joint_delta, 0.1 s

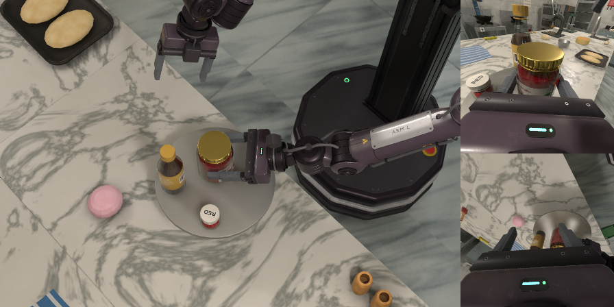R joints 44 5 -24 85 43 -111 -76, 645 -160 262, 34 0 -94, -77 57 -28, 88. L joints 74 28 -117 71 25 2 -93, 691 -6 153, 65 -73 -21, -74 -67 0, 77. Torso joints 834. Camera 1130 521 1579, -30 -32 -90, -73 69 -1

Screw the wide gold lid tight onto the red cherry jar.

R502500499498499499501500 L498499501493502505501491
